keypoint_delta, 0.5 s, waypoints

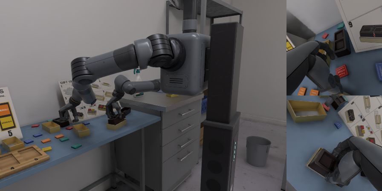R -174 363 1102, 23 97 -1, -86 21 47, 45, tips 16 14 124, 26 76 125, 6 76 124, -15 76 121. L -447 388 1085, 0 100 -1, 98 0 -22, 27, tips 17 -16 108, 27 -76 109, 6 -44 75, -13 -40 67. Base. Camera 1229, 0 21 98, 100 2 0

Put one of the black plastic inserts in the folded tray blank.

R503505516477503487502497471t501520496i499489498m500494499r500498500 L501500501504499498495499500t500500500i500500500m500501499r500500500 B500500500
